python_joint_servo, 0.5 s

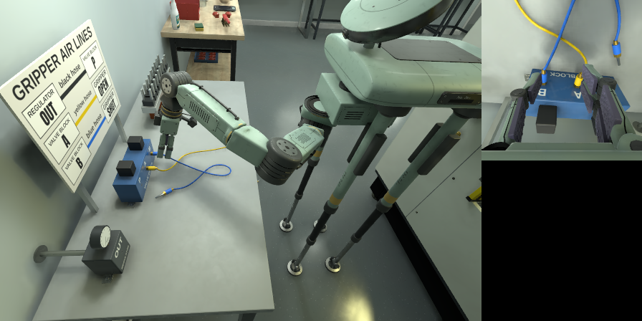R joints -59 107 75 100 -96 -91 -51, 774 60 962, 29 4 -96, -13 99 1, 58. Torso joints 584. Base. Camera 573 684 1536, -8 -70 -71, -100 5 6
arm.servo_j([-1.027, 1.865, 1.310, 1.744, -1.674, -1.586, -0.894])
arm.gripper.move(0.058)
torso.move(0.584)
base.move(0.000, 0.000, 0.000)

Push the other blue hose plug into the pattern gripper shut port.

arm.servo_j([-1.195, 1.856, 1.352, 1.791, -1.656, -1.618, -1.221])
